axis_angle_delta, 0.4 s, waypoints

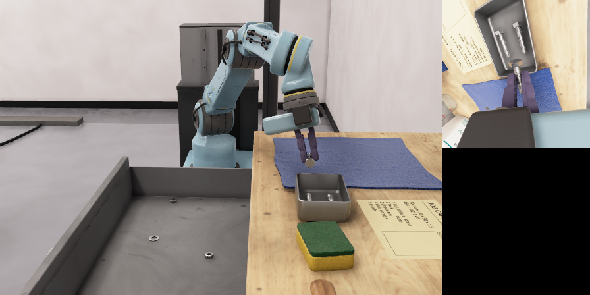R 727 246 233, 33 20 -92, -10 -96 -25, 8. Camera 1644 143 563, -94 -7 -33, -7 100 -1

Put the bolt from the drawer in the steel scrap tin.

position: 1.8 1.6 -0.3; rotation: 0.38 -0.38 -0.85 0.7; gripper: 0.0
